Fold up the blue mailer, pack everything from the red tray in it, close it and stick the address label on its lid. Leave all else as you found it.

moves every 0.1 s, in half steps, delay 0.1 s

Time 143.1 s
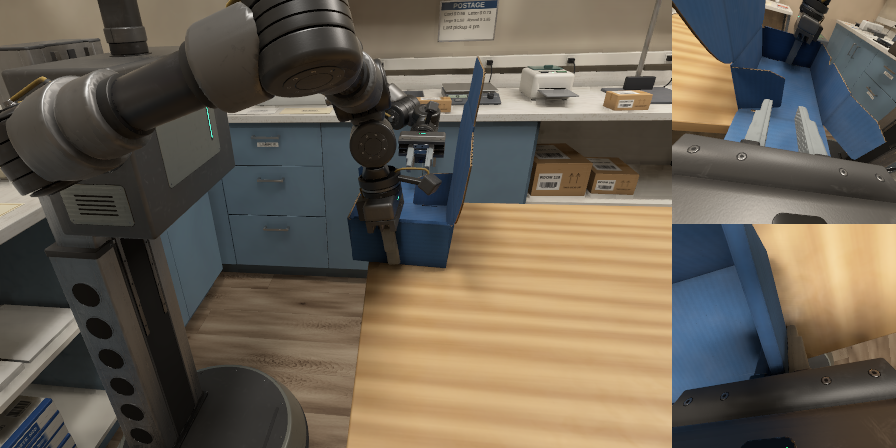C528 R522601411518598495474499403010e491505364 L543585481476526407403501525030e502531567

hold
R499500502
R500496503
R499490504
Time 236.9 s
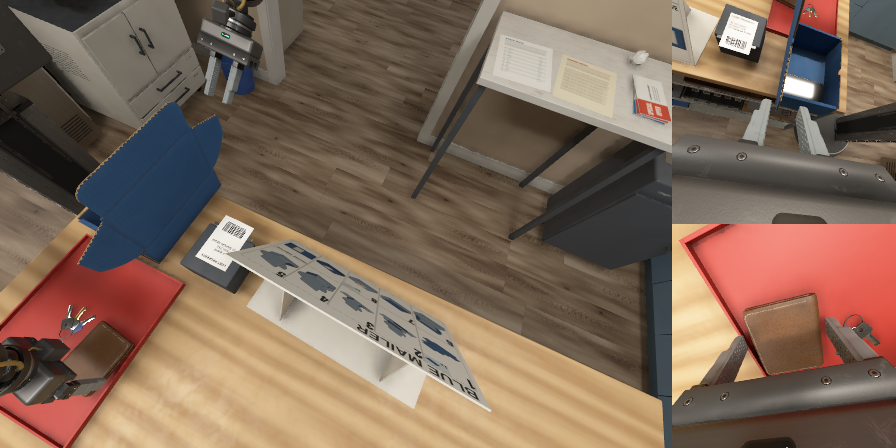C565 R380662246500600500416500554098e323573261 L440611373463570439411491544033e410555458

hold
hold
hold
R497500501500500500507
R496502500
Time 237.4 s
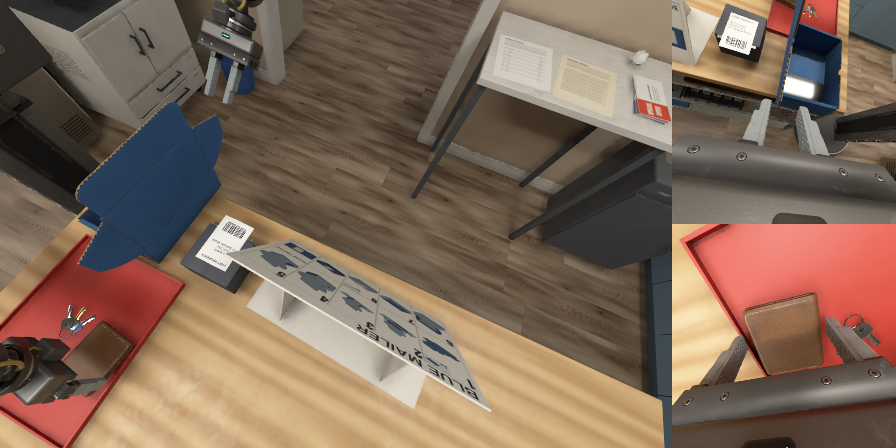C565 R380662246500600500416500554098e323573261 L440611373463570439411491544033e410555458

R496504500
R496506500
R497510501
R497516501
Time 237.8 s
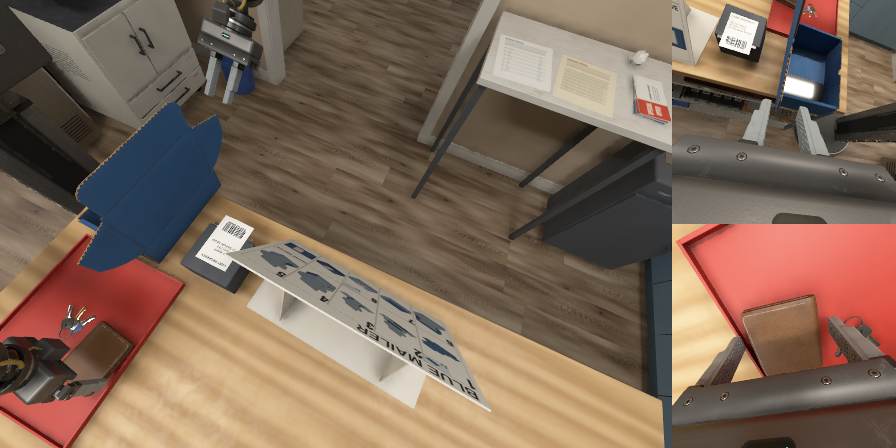C565 R379662246500600500416500554105e323573260 L440611373463570439411491544033e410555458

R500516500
R501514498
R501508498
hold
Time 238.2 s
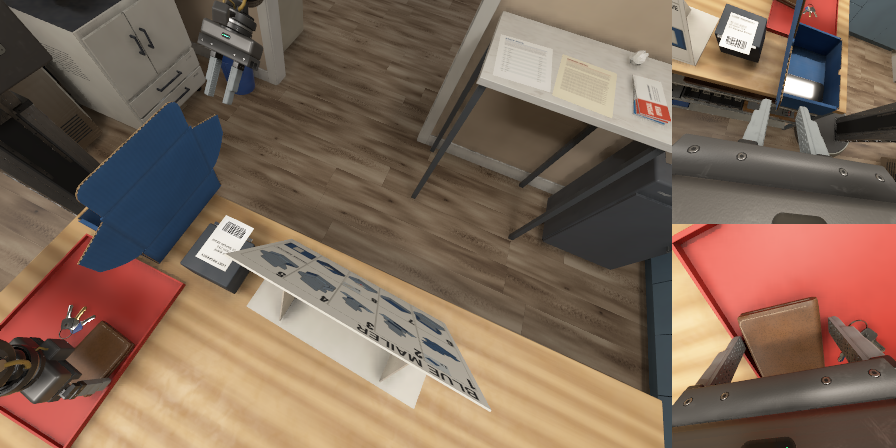C565 R379665246500600500416500554105e323575260 L440611373463570439411491544033e410555458

hold
R500500500500500500494
hold
hold
R497500501500500500494
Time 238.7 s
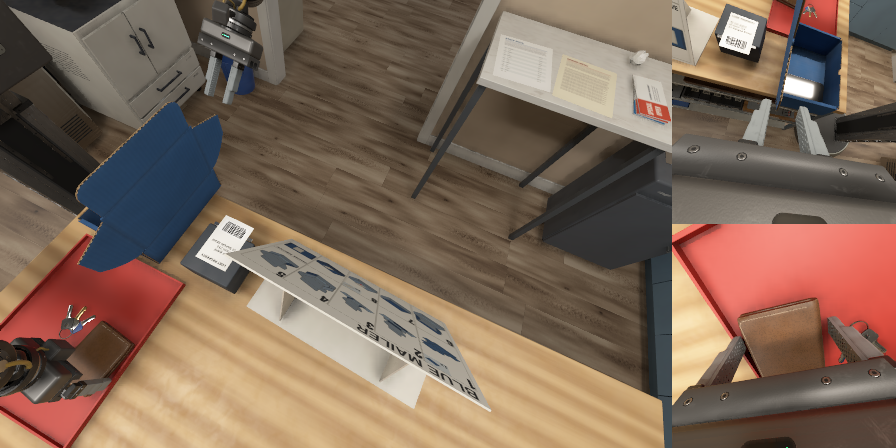C565 R379666246500600500416500554099e323575261 L440611373463570439411491544033e410555458

hold
R500500500500500500494
hold
R500500500500500500494
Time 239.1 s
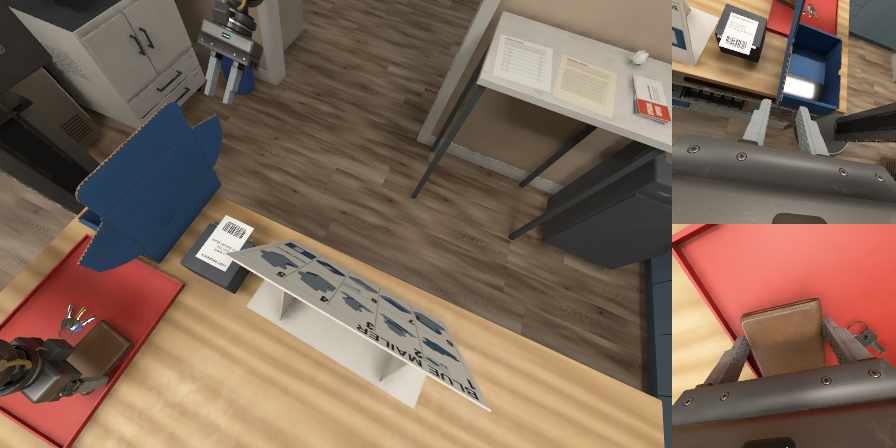C565 R379666246500600500416500554091e323575260 L440611373463570439411491544033e410555458

hold
R500500500500500500494
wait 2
R500500500500500500514
R500500500500500500507
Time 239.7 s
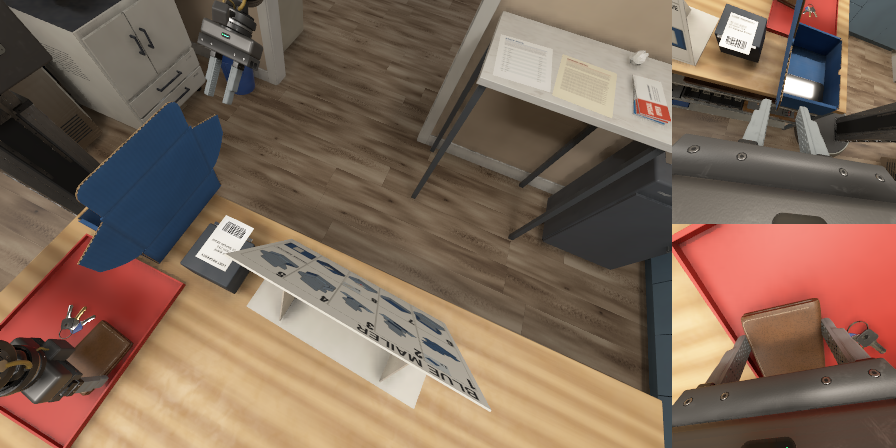C565 R379666246500600500416500554088e323575261 L440611373463570439411491544033e410555458

hold
hold
hold
hold
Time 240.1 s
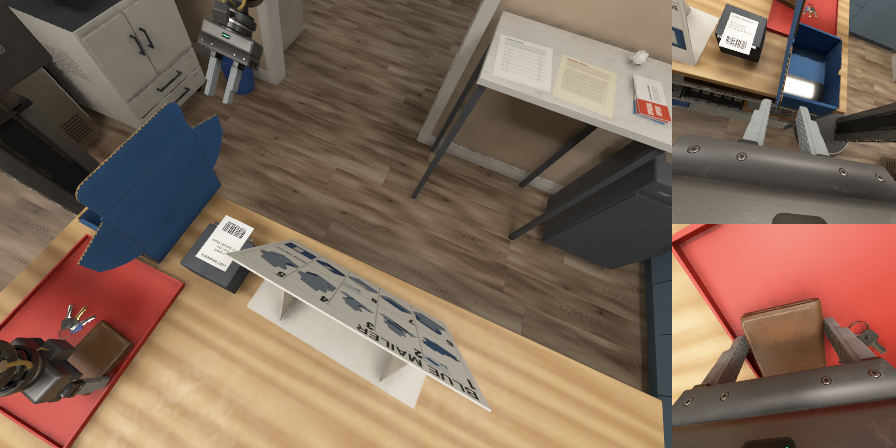C565 R379666246500600500416500554095e323575260 L440611373463570439411491544033e410555458

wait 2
R500504500
R500508500
R500512500
R500510500
R500506500
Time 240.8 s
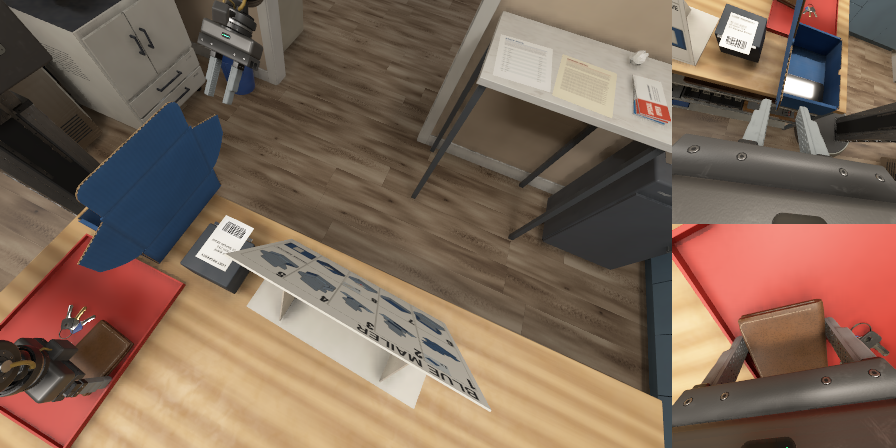C565 R379667246500600500416500554095e323576261 L440611373463570439411491544033e410555458

hold
hold
R500500500500500500494
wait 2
R498500499500500500494
